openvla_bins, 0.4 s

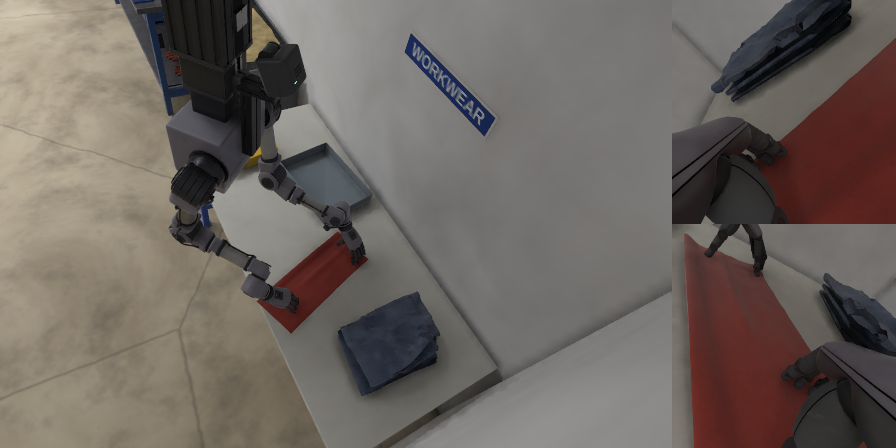R -225 314 1710, -14 49 86, 99 4 14, 96, tips 16 -8 123, 26 105 125, 5 107 125, -16 106 122, -40 103 103. L 49 133 1888, -14 58 81, -66 -66 36, 96, tips 15 14 122, 26 -105 125, 5 -106 125, -16 -107 122, -40 -102 103. Base. Camera 2415, 16 -56 -81

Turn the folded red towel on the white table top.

122 123 130 140 138 140 255 128 128 128 128 128 128 128 128 128 128 128 128 128 128 128 137 138 122 126 136 141 255 128 127 128 128 128 128 128 127 128 128 128 128 128 128 128 128 128 128
